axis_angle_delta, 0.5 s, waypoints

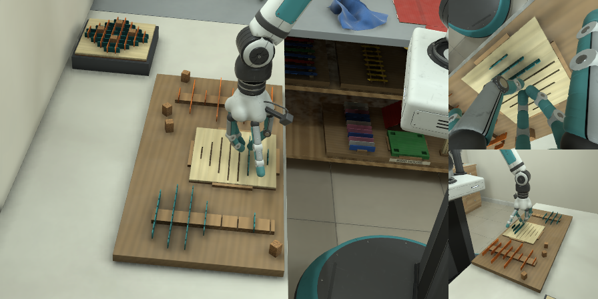R 482 205 85, -2 1 -100, 98 18 -2, 7, tips 0 -11 147, 110 -36 131, 8 9 147, -7 9 147, -113 -36 129. Camera 292 1443 1068, 15 -77 -63, -97 -25 7

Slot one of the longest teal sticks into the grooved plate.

position: 6.2 19.6 0.1; rotation: -0.38 -0.80 0.46 1.0; gripper: 0.7; thumb: 0.0 0.0 0.0; index: 0.3 -0.1 -0.3; middle: 0.0 0.0 0.0; ring: 0.0 0.0 0.0; little: 0.0 0.0 0.0
